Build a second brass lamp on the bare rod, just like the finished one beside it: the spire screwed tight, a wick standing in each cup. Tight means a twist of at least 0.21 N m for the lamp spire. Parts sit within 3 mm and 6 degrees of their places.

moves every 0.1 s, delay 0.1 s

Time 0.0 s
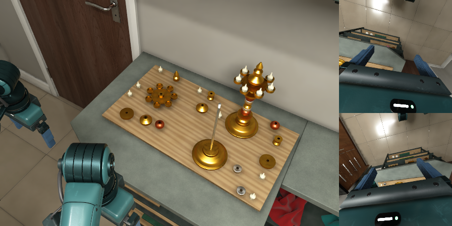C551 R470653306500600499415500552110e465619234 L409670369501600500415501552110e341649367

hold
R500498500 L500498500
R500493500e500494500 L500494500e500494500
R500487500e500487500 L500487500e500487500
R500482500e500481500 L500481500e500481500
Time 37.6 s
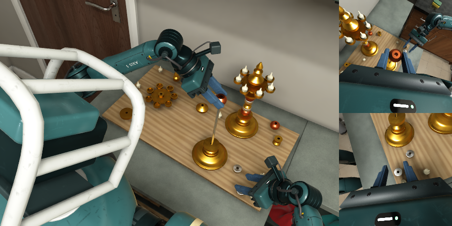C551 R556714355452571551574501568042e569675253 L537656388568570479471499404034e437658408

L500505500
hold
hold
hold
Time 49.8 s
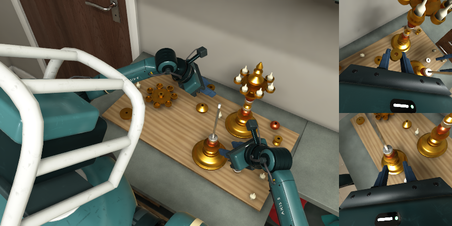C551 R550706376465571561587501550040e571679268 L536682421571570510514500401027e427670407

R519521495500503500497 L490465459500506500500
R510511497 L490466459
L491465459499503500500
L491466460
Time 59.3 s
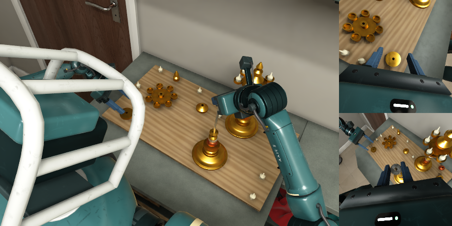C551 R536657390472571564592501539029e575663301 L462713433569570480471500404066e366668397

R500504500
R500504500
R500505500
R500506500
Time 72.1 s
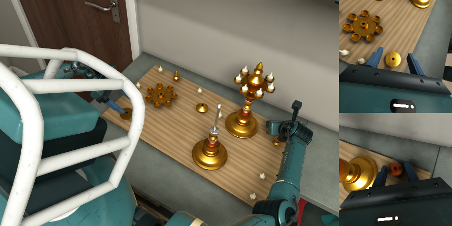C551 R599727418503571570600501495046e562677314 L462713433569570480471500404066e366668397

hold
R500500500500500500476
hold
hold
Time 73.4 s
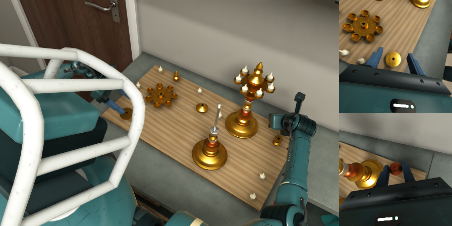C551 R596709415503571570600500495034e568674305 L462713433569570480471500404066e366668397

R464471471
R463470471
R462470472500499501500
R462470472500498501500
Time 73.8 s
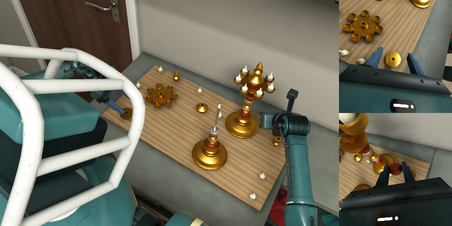C551 R581696404503571570600500496034e572675292 L462713433569570479471500404066e366668397

R463468474500497501500
R463467475500496501500
R462466477500494500500
R462465478500493500500
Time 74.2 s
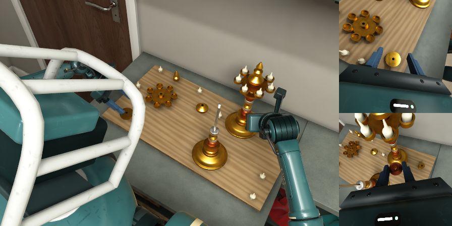C551 R565683393500571570600500500034e575672286 L462713433569570479471500404066e366668397

R463463480500493501500
R463461482499492501500
R464462484499491500500
R466463485500490500500
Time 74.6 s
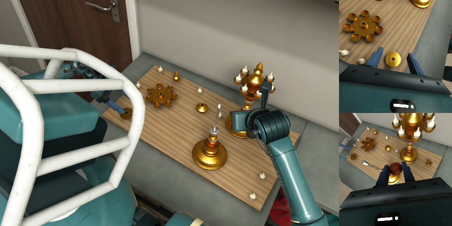C551 R549667384492571569599501511034e577666288 L462713433569570480471500404066e366668397

R474472489500492500500
R482481493500495500500
R490489496500497501500
R495493498
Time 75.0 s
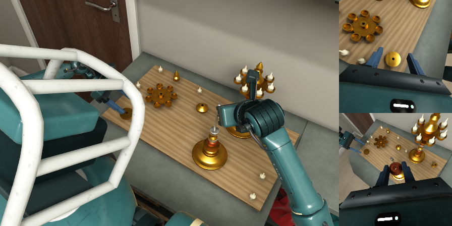C551 R539656380485571568598501521034e578663292 L462713433569570480471500404066e366668397

hold
R499499500
hold
hold
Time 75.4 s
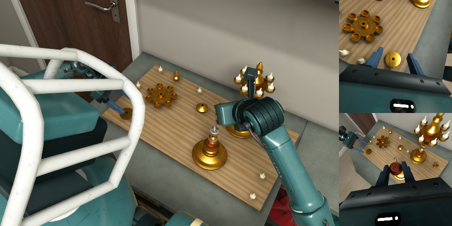C551 R538655380484571568598501521034e578662293 L462713433569570480471500404066e366668397

hold
R497500510
R495501521
R494502525
R495502521
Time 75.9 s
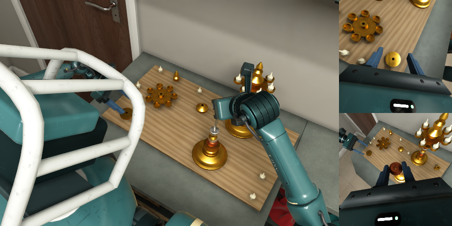C551 R536656388484572568598501521034e576663299 L462713433569570480471500404066e366668397

R497502512
R499503504
R500504500
R500504499
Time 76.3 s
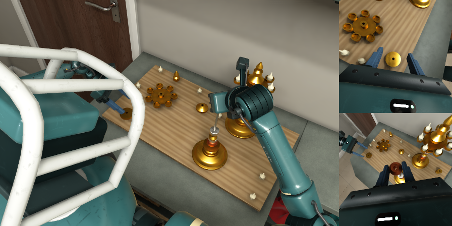C551 R536658390484571568598501521034e575663302 L462713433569570480471500404066e366668397

R500505499
R500506500
hold
hold
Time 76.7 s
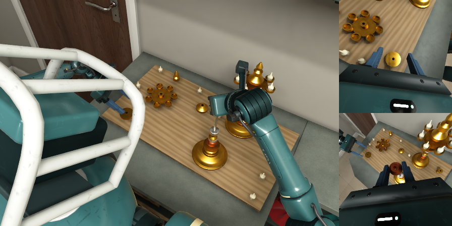C551 R536660390484571568598501521034e575664301 L462713433569570480471500404066e366668397

hold
R500500499502500500500
R500502498504500501500
R500503498505499501500
R500504499
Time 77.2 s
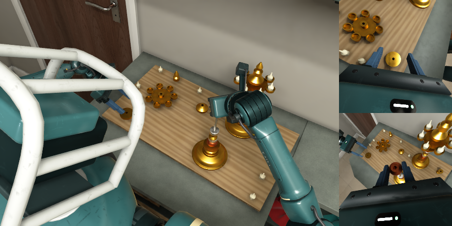C551 R536660390484569571598501521034e575666298 L462713433569570480471500404066e366668397

R500504499502500501500
R500505499
R500505499499500500500
R500505499496500499500
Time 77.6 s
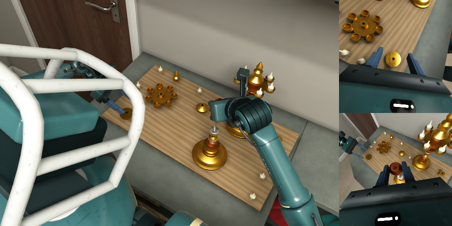C551 R536662390483566573598501522034e575668296 L462713433569570480471500404066e366668397

R499504500495500499500
hold
hold
hold
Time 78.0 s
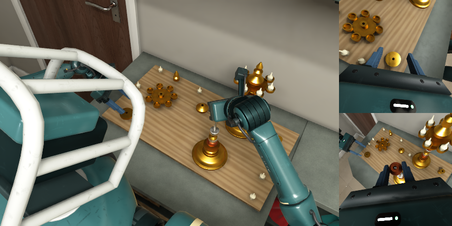C551 R536664390484570570598501522034e575667298 L462713433569570480471500404066e366668397

R500507500499500500500
R500515500498500499500
R500523500
R500527500
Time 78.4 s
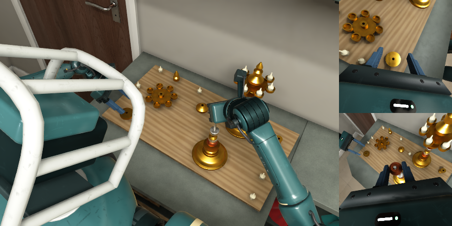C551 R536668390485571568598501522034e574669296 L462713433569570480471500404066e366668397

R500531500
R500532499
R500530499
R500526500
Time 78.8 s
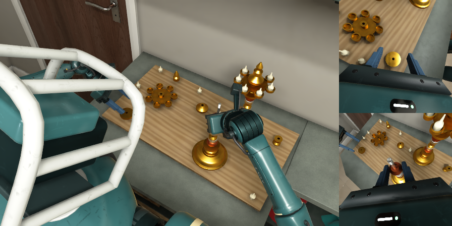C551 R536681390485571568598501522034e573675291 L462713433569570480471500404066e366668397

R500520500
R500514499
R500508499
hold
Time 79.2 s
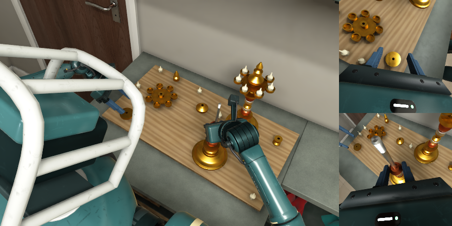C551 R536689390485571568598500522034e572678288 L462713433569570480471500404066e366668397

hold
R500500500500500500515 L500508499
R500500500500500500511 L500517499
L500522499
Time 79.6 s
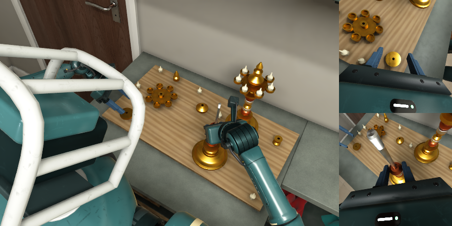C551 R536690390485571568598500522043e572678288 L462715433569570480471500404066e367669396

L500521499
L500519499
R500499498 L499516500500500500475
R502495490 L500510500
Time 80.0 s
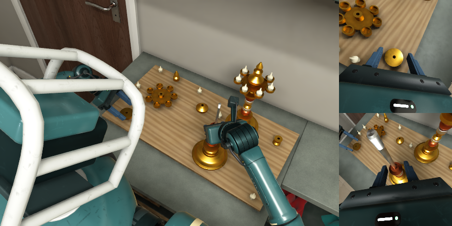C551 R536690390485571568598500522045e572678288 L462724433569570479471500404066e368673396

R507492481
R518494478
R530500483500500500503
R540510498
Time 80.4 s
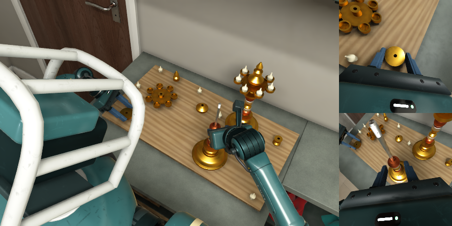C551 R541687382485571568598500521045e575674278 L462725433569570479471500404054e368673396

R544519512
R545523518500500500495
R544523519500500500494
R545523518
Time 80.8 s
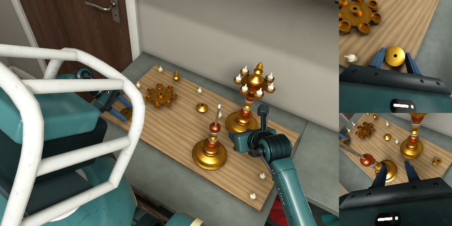C551 R560695387484571568598501522043e574674278 L462725433569570479471500404053e368673396

R546523518
R545523519
R545523519
R544522518
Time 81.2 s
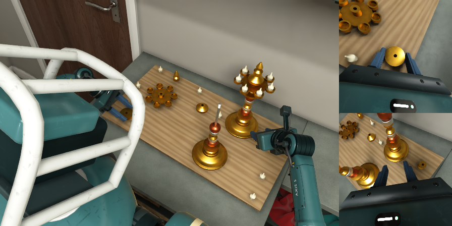C551 R579705394484571568598501522042e573676286 L462725433569570479471500404053e368673396

R541520516500501500503
R533516514
R523511510500500499495
R512506505
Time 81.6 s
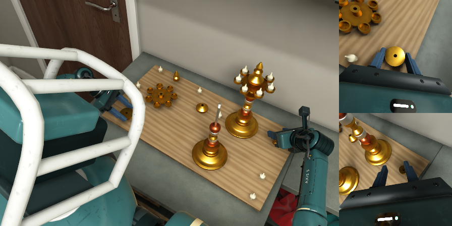C551 R596714401484571568598501522041e571675297 L462725433569570479471500404053e368673396

R504502502
hold
hold
hold
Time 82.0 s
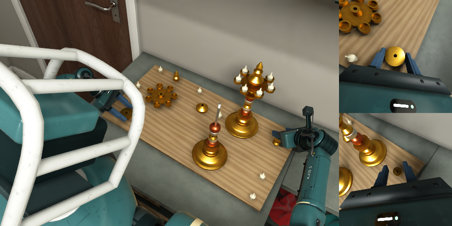C551 R597714402484571568598501522040e571675298 L462725433569570479471500404053e368673396

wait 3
L500499501
hold
L501499500
hold
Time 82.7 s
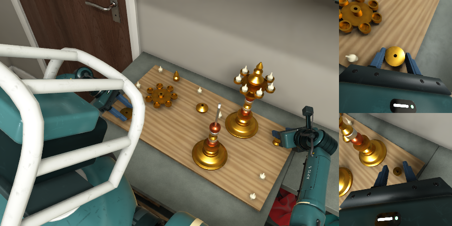C551 R597714401484571568598501522040e571675298 L462725433569570479471500404053e368673396

hold
L500488500
L500476500
L503463498
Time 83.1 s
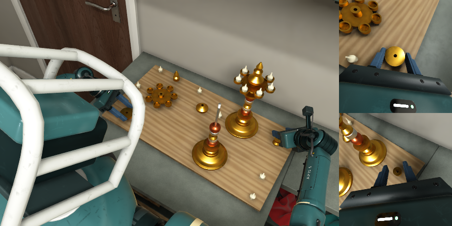C551 R597714402484571568598501522040e571675298 L462720433569570480471501404053e367671396

L508457494
L518457489
L527463483
L534467479
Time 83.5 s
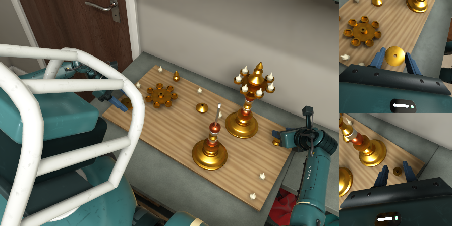C551 R597714401485571568598501522040e571675298 L469703428569570480471500404053e368667399

L536468477
L535469477
L535469477
L535469478
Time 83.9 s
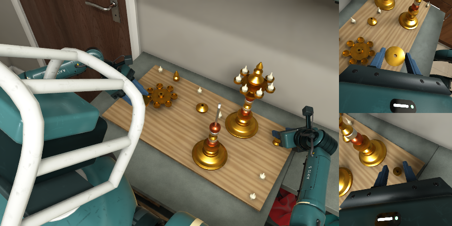C551 R597714401485571568598501522040e571675298 L482691420569570479471500404053e378667404

L535469478
L535469478
L534469478
L535469477
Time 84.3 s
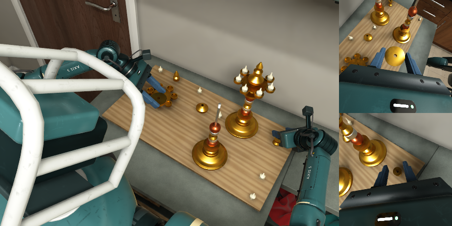C551 R597714402485571568598501522040e571675298 L499677409569570479471500404053e392665410

L535469477
L535469478
L534469478
L533470479
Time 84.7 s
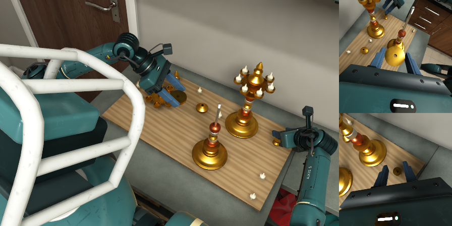C551 R597714401485571568598501522040e571675298 L512665400569570479471500404053e410660413

L531472480
L524479485
L515485490
L508492495
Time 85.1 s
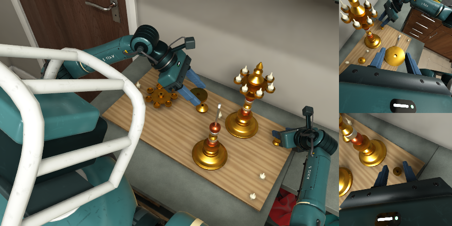C551 R597714401485571568598501522040e571675298 L524655393568570479471500404053e423654414

L504496497
L502498499
hold
hold
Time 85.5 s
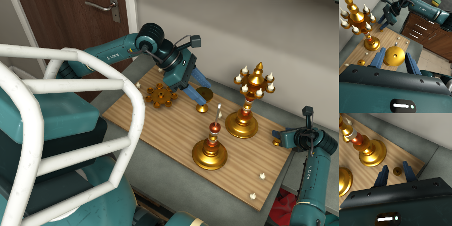C551 R597714401484571568598501522040e571675298 L526653392569570479471500404053e424653413

hold
hold
L506500497
L514501495
L520501494
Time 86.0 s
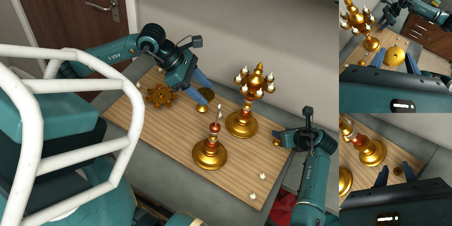C551 R597714401485571568598501522040e571675298 L529654391569570479471500404053e427653413

L522501494
L519501494
L514502495
L507503498
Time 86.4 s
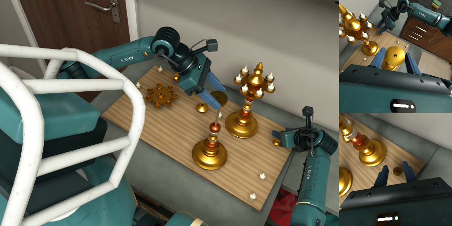C551 R597714401485571568598501522040e571675298 L537655388569570479471500404053e434652411

L502503499
L499504500
L499504500
L500505500
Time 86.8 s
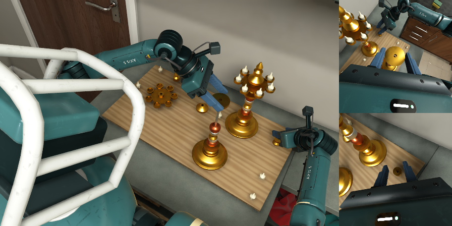C551 R597714401484571568598501522040e571675298 L537656388569569479471500404053e434653411

L500505500
hold
hold
hold
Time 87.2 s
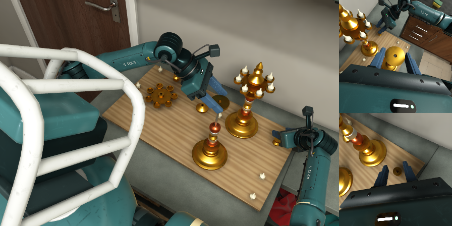C551 R597714401484571568598501522040e571675298 L537658388569569479471500404053e433654411

L500500500500500499500
L499502500499500496500
L498503501498500495500
L498504501498500495500
L498504501
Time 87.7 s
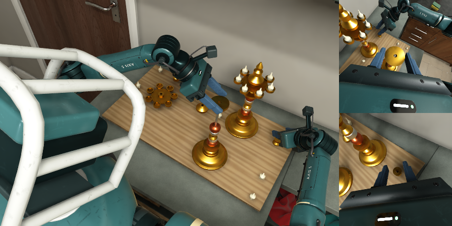C551 R597714401484571568598501522040e571675298 L537659388573564478471500404053e431657411

L498505501500500499500
L499505500500500501500
L499506500501500505500
L500504500502500506500
